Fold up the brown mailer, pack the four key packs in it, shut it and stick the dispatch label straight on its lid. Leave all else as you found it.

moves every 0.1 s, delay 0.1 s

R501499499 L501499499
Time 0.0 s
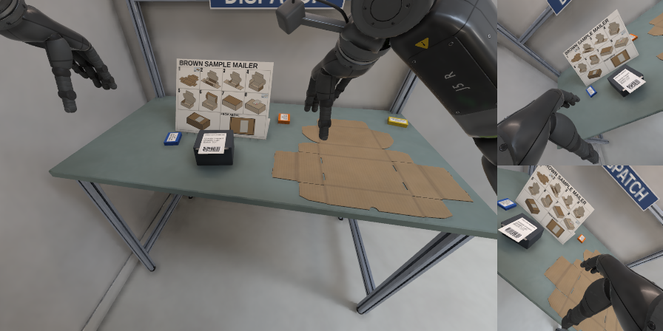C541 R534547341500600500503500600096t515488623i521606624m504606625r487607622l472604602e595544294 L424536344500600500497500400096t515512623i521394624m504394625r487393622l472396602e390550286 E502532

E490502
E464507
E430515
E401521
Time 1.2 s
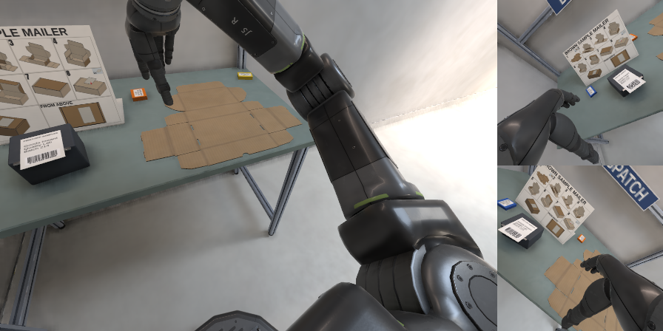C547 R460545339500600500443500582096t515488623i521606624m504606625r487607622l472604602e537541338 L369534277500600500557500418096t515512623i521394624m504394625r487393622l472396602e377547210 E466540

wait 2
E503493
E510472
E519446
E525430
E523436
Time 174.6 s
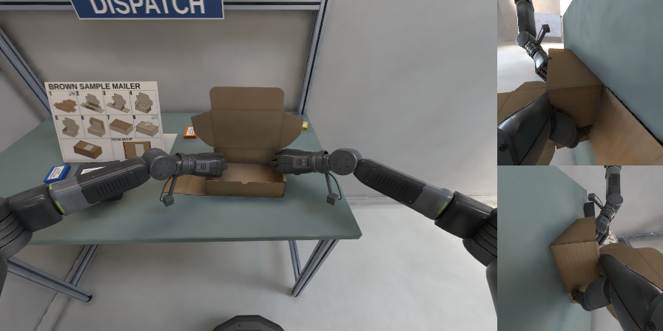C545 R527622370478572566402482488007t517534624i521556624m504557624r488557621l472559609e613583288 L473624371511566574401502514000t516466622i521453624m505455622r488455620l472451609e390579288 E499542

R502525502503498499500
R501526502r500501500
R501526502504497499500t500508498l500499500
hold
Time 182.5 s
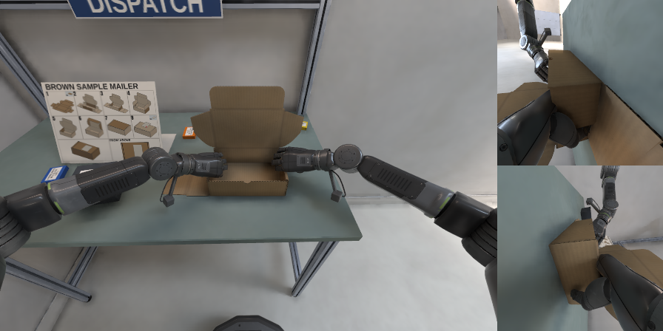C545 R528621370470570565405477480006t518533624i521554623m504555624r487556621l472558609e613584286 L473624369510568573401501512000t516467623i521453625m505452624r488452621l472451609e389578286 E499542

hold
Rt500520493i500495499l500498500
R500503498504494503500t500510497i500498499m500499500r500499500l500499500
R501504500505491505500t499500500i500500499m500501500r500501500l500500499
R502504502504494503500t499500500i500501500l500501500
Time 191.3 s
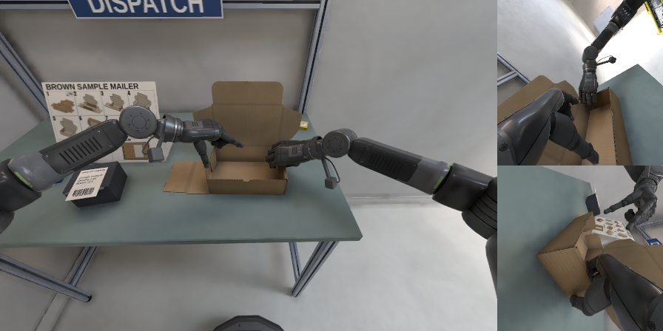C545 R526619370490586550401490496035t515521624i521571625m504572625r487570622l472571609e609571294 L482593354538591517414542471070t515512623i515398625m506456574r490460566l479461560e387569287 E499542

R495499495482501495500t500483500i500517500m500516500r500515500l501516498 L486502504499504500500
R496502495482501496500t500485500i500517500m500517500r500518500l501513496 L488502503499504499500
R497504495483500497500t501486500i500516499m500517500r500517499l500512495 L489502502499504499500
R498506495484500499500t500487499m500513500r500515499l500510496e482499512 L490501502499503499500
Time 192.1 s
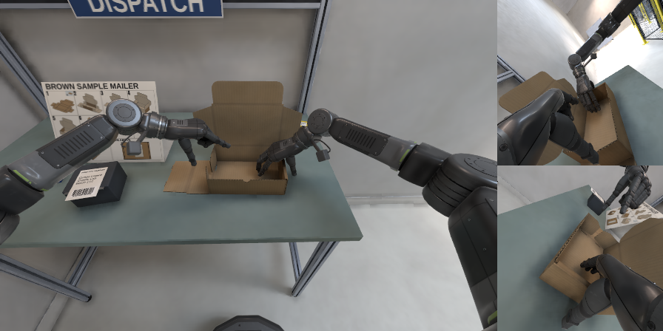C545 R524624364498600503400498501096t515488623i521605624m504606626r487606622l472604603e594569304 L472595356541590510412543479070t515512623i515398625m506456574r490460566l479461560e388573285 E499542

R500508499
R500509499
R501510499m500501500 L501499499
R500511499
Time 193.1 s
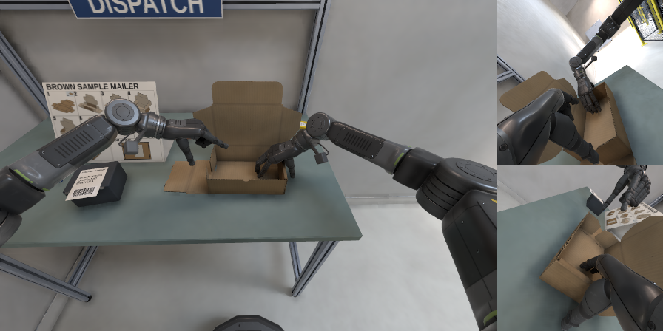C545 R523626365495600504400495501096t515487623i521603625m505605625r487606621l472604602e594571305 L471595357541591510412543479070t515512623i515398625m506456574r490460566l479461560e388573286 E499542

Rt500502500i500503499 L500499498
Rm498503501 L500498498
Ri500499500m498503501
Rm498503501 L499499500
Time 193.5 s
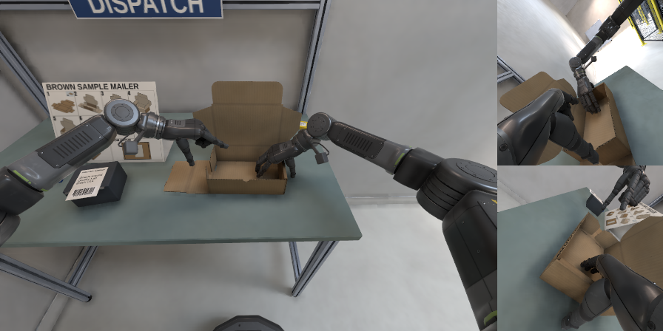C545 R523626365495600504400495501096t515488622i521606624m505606625r487606622l472604602e594571305 L471595356541591510412542479070t515512623i515398625m506456574r490460566l479461560e387573286 E499542

Rm498504501
hold
Rt500502500
hold
Rt500503501
Rt500504501m497504500
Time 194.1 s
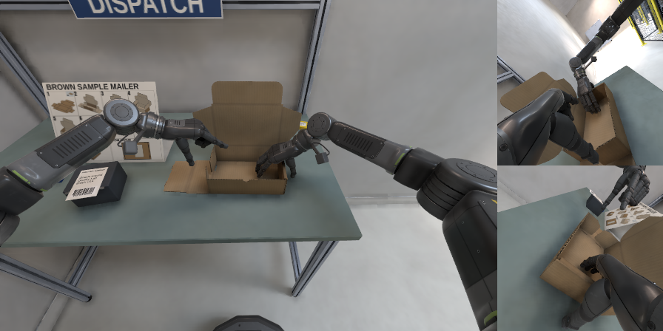C545 R523626365495600504400495501096t515489622i521605624m505606626r487606621l472604602e594571305 L471595356541591510412542479070t515512623i515398625m506456574r490460566l479461560e387573286 E499542

hold
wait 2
Rm499501500
hold
Rt501503501m499500501
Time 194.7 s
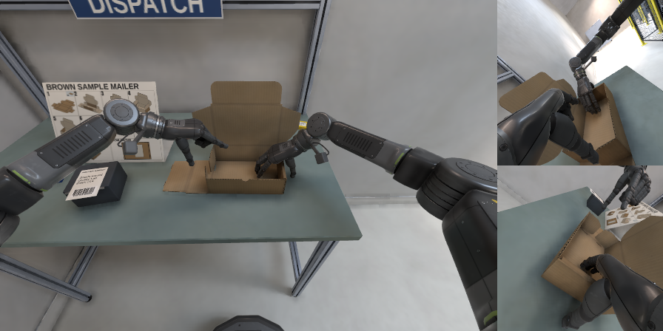C545 R523626365496600504400495501096t515489623i521605624m503609625r487606621l472604602e594571305 L471595356541591510412543479070t515512623i515398625m506456574r490460566l479461560e387573286 E499542

hold
Rm499499501
Rm499499501
hold
Rm499499502
hold
Rm499498502
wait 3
Rt500503500m500498501
hold
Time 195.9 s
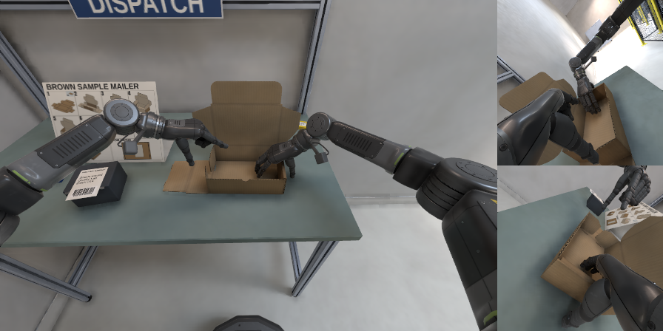C545 R523626365495600504400495501096t515489623i521605624m504608625r487606621l472604602e594571305 L471595356541591510412543479070t515512623i515398625m506456574r490460566l479461560e387573286 E499542

Rm500497501
Rt500504501m500497502
R501510498
Rm499497502
hold
Rm499496502
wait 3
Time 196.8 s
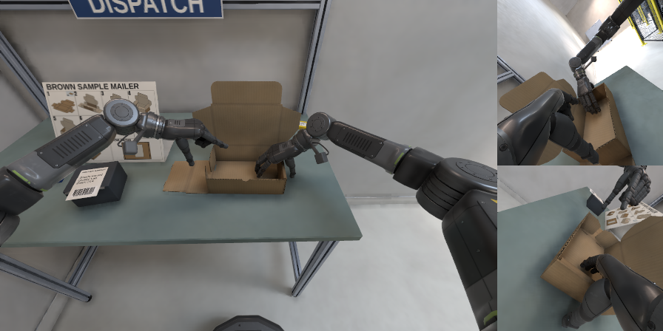C545 R523626365495600504400495501096t515490623i521605624m504607625r487606621l472604602e594571305 L471595356541590510412543479070t515512623i515398625m506456574r490460566l479461560e387573286 E499542

Rm500496501
hold
hold
hold
Rm500495502
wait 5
R501511498499500495500 L500507501
R501511498499500494500 L500516503500501500500e502505501
R501512498499500494500 L499524504499502500500e504508501
R502513498499500493500t500497500 L499527505e505511501
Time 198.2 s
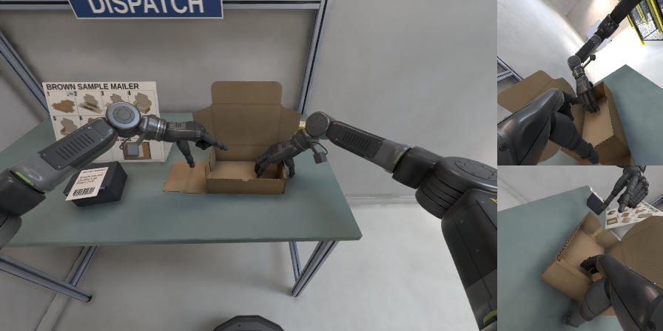C545 R523625365497600504400497501096t516493623i521605624m504606625r487606621l472604602e594570305 L471599357541590510412543480070t515512623i515398625m506456574r490460566l479461560e388575286 E499542

Rt499496500 L499526504500501500500e505512501
Rt500496499 L500522505500501500500e506510502
L506513508500502500500
Rt500499500 L514506511500502500500
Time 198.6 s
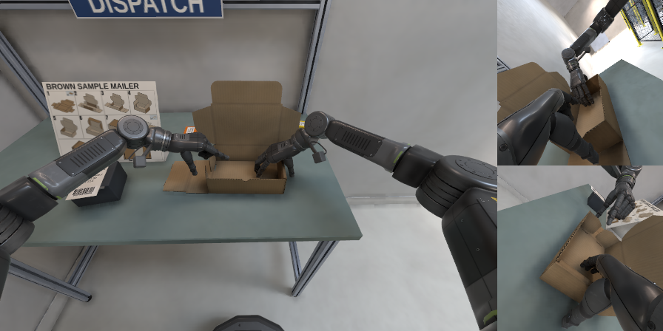C545 R523625365498600505400498501096t515489623i521605624m504606625r487606621l472604602e594570305 L470609359542590509411543481070t515512623i515398625m506456574r490460566l479461560e390579287 E499542

Rm499496503 L521503511500504500500
L525502509500505500500
L528502503500505500500
L529502497500506500500
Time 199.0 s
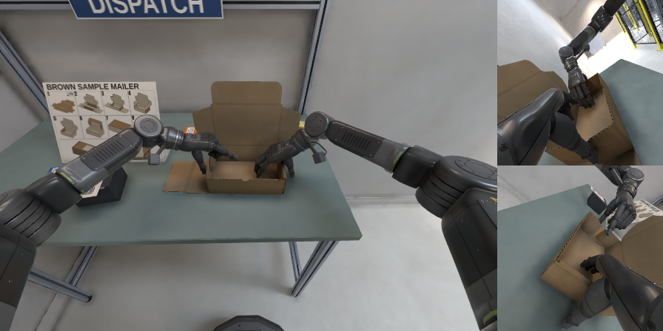C545 R523626366498600505400498501096t515488623i521605624m504606625r487606621l472604602e594570305 L478611363542590506411543486070t515512623i515398625m506456574r490460566l479461560e398581293 E499542

L527503491500506500500
L524503487501505500500e508500506
L520502483501505500500
L517501481500505500500
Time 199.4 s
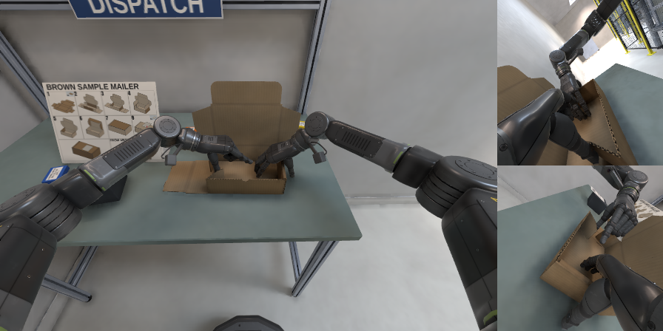C545 R523626365497600505400497501096t515488623i521605624m504607625r487606621l472604602e593570305 L489612359543590503410543494070t515513623i515398625m506456574r490460566l479461560e404582297 E499542

L513501481499505500500
L509501483500504500500t500499500
L504500486
L502500489
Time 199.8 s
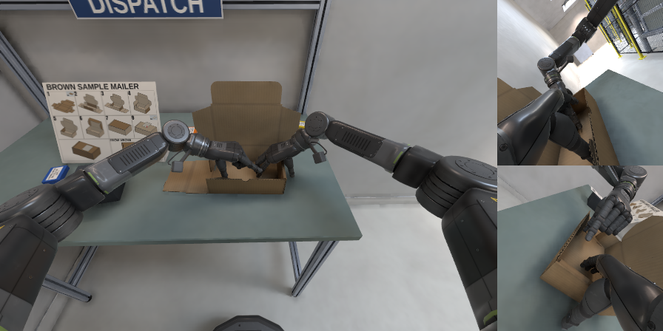C545 R523626365497600505400497501096t515488623i521605624m504607625r487606621l472604602e593570305 L495613352542591500409542500071t515513623i515398625m506456574r490460566l479461560e404582296 E499542

L501500494
L500500499t503498501
L497500510499498500500t505497501
R502514498m498496503 L492499521499496500500t506497501
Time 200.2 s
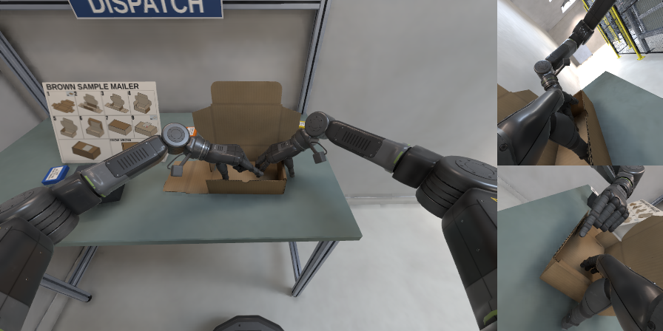C545 R523625365497600505400497501096t515488623i521605624m504606625r487606621l472604602e594570305 L496613349542591500409542501071t512513622i515398625m506456574r490460566l479461560e403583296 E499542

L483498528500494500500t504498501
L474497529500493500500t503499500e497494501
L466496523500492500500t500501500e489493496
L463495515500492500500t498502500e483494490
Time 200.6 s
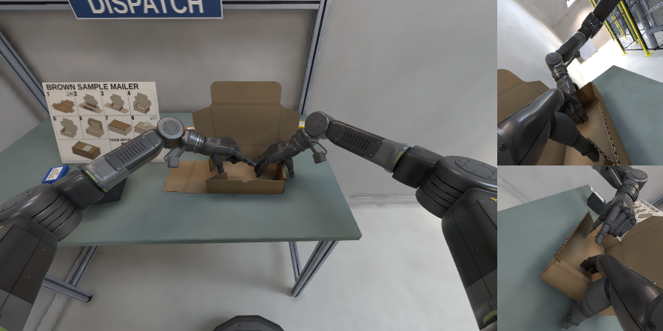C545 R523625365497600505400497501096t515488623i521605624m504607626r487606621l472604602e593570305 L489612359542591502410542494068t517511623i515397625m506456574r490460566l479461560e404581297 E499542

L468496506500493500500e480496487
L474497499500495500500t499495501i500503501
Rm499496502 L474494499500499503500t499489501i500509501
L470491502500502507500t500489501i500511501
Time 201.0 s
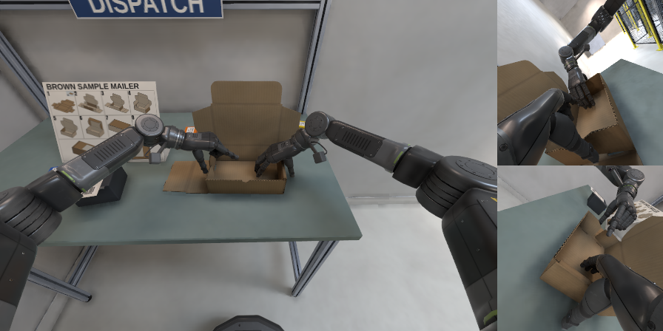C545 R523625365497600505400497501096t515488623i521605624m504606626r487606621l472604602e594570305 L476610363542591507411543485068t516510624i515398625m506456574r490460566l479461560e396580292 E499542

Rm499496501 L464494505499505509500t500490499i500510496
L458500505499506511500t500490493i500509491
L455505506499506512500t500488485i500510484e500485505
L453508507499506512500t500489484e501484505
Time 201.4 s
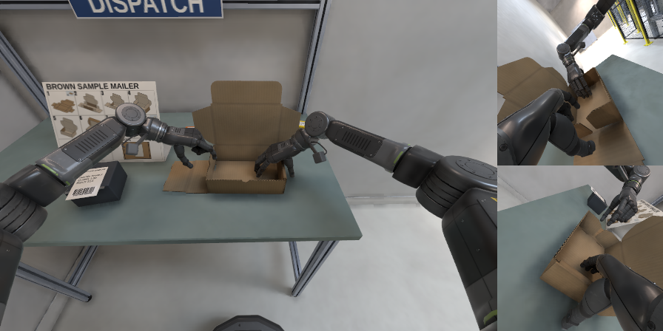C545 R523625365497600505400497501096t515488623i521605624m504606625r487606621l472604602e594570305 L460608363531595504406532490044t516495623i515414622m506456574r490460566l479461560e394575292 E499542

L458508507499506510500t500493498i500504498m500500499r500500499l500500499
Rm499497503 L463508506499505510500t500499498i501500498m500500501l500501500
L471506505499504508500t500498498i501504498m500500499
L477505504499504506500t500492495i501509496m500500497r500499498l500500498
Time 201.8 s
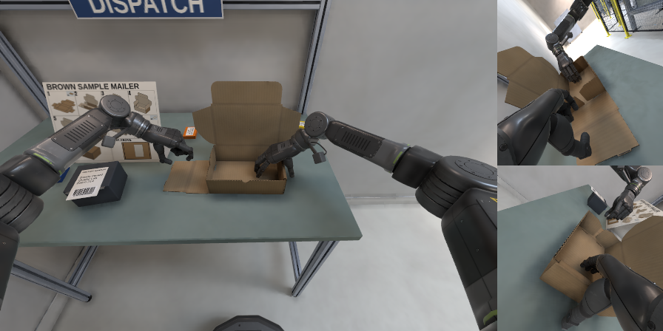C545 R523626365498600505400498501096t515488623i521605624m504606625r487606621l472604602e594570305 L442612366517599501401517498030t516484612i516421612m506456574r490460566l479461559e395570294 E499542

L487503502t500486496i501514496r500500497l501500497
L496501501500500502500t500503499i500498498m500500502r500500501l500500501
Lt500508499i499492500m500500503l500500502
Li499491501
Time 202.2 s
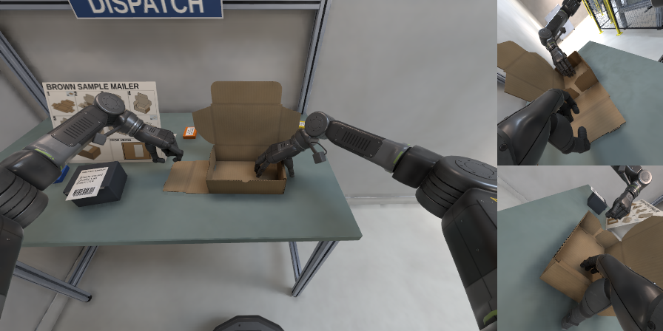C545 R523625365497600505400497501096t515488623i521605624m504606625r487606621l472604602e594570305 L435614366511599500401511501016t516475607i517431607m506457572r490460564l479461558e396569295 E499542

Rm499497502
hold
hold
Rm499498502 L501500501
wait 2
L500500501
hold
L500496500
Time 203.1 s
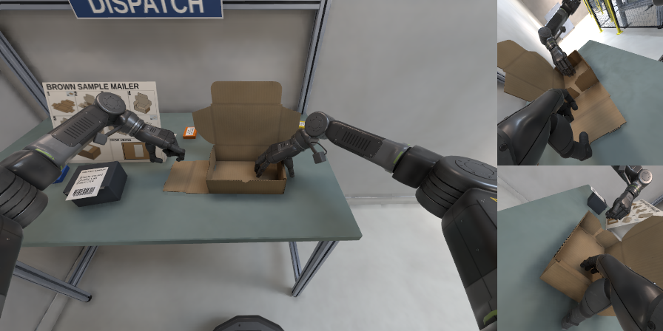C545 R523626365498600505400497501096t515488623i521605624m504606625r487606621l472604602e594570305 L435614367511599500401511500029t516484607i516422608m506456574r490460566l478461560e397569295 E499542

L501488500
L500493500
L496512500
L493527500
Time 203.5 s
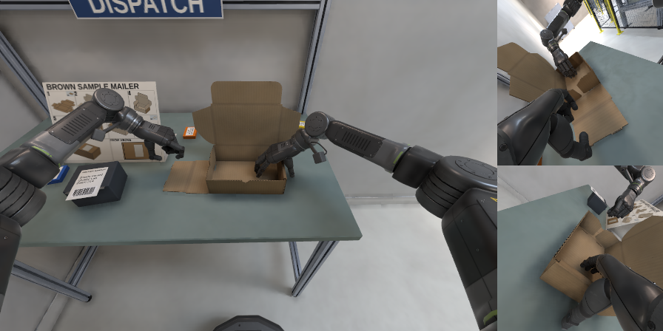C545 R523626366498600505400497501096t515488623i521605624m504606625r487606621l472604602e594570305 L435611367511599500401511500029t516484607i516422608m506456574r490460566l478461560e396568295 E499542

L493530500
Rm498498503 L496528501
L500528500
L504523500e504507501
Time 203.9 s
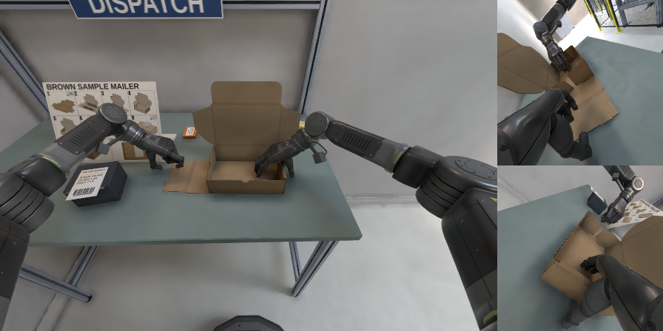C545 R523625366497600505400497501096t515488623i521605624m504606625r487606621l472604602e594570305 L433624367511599500401511500029t516484607i516422608m506456574r490460566l478461560e398575295 E499542

L506517500
L507509501
L508505500
Rm499498502 L510504500
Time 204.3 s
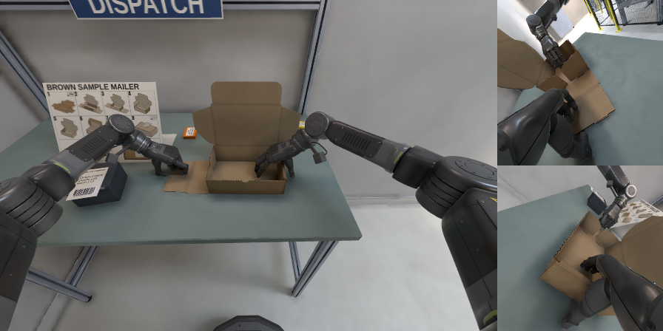C545 R523626366497600505400497501096t515488623i521605624m504607626r487606621l472604602e594570305 L435630367511599500401511500029t516484607i516422608m506456574r490460566l478461560e399576296 E499542

L510504500
Rm499498501 L508504500
L507503500
L506503500t501498500
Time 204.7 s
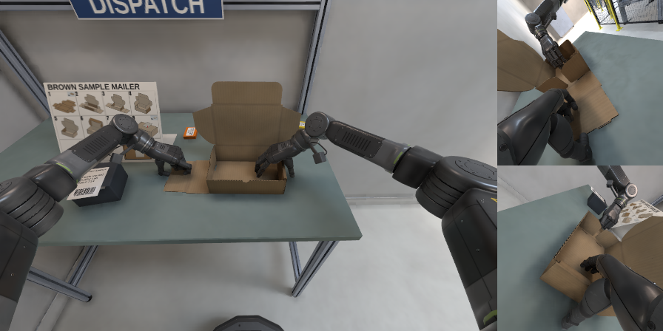C545 R523626366498600505400497501096t515488623i521605624m504606626r487606621l472604602e594570305 L437629367510599501401510500031t516486607i516422608m506456574r490460566l478461560e399576296 E499542

hold
Rm499500502
Lt500497499
hold
Rm500500502 L506501500t500496499
L506498500
L506494500t500496499
L507490500t500495498
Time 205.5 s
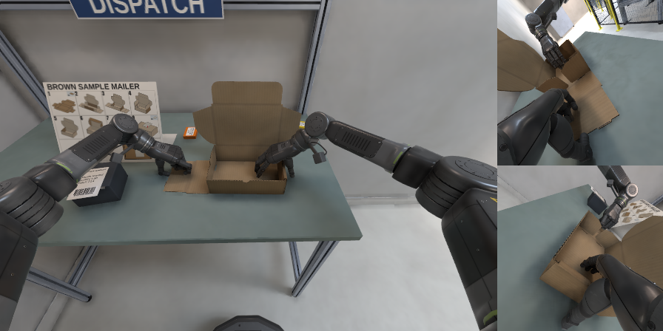C545 R523626366498600505400498501096t515488623i521605624m504606625r487606621l472604602e594570305 L437629367510599500401510500031t516486608i516422608m506456574r490460566l478461560e400576295 E499542

Rm499501502 L508487500
L509484500t499495497
Rm498501502 L512483499t499494497
L515482499
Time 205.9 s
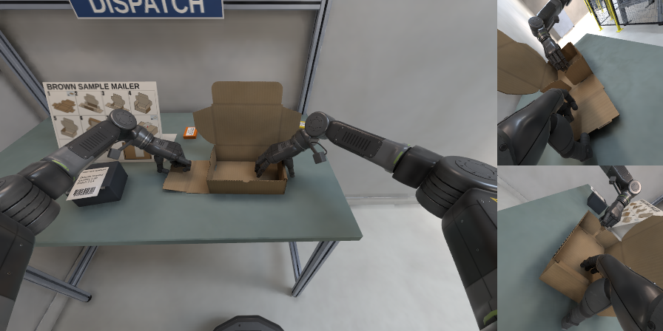C545 R523626366498600505400498501096t515488623i521605624m505605625r487606621l472604602e594570305 L438624367510599500401510500031t517485608i516422608m506456574r490460566l478461560e399573295 E499542

Rm498502502 L517483500
L520485500t499494497
L523487500t499495497
L523488500e503493504
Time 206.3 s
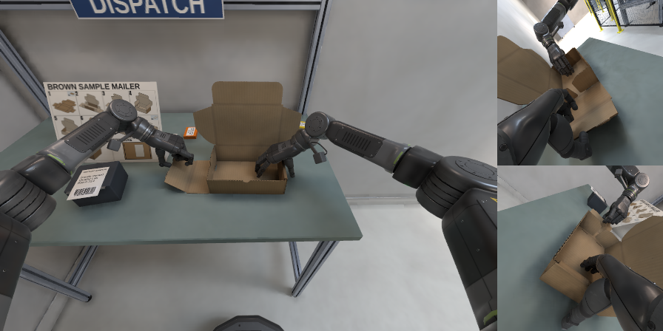C545 R523626366498600505400498501096t515488623i521605624m504606626r487606621l472604602e594570305 L442617367510599500401510500028t516483606i516422608m506456574r490460566l478461560e399572296 E499542

L524491500
R502514499498499494500m499501501 L523493500t499500500
L510497501t500502500
L487501501t500503501
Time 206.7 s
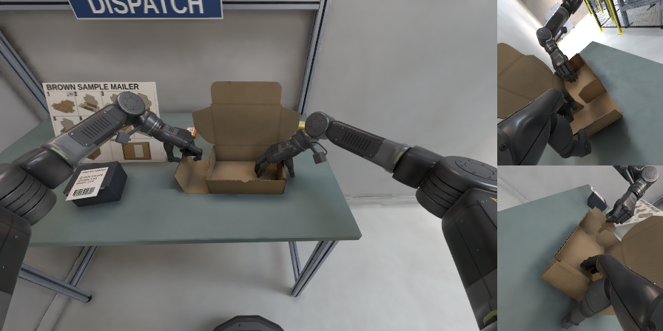C545 R523626366498600505400498501096t515488623i521605624m504608625r487606621l472604602e593570305 L451612366510599500401510500025t516480605i516422608m506456574r490460566l478461560e399569297 E499542

Rm499498502 L470504501t500503501
L466505500
Rm499497502 L469515500t500502500
L472531500
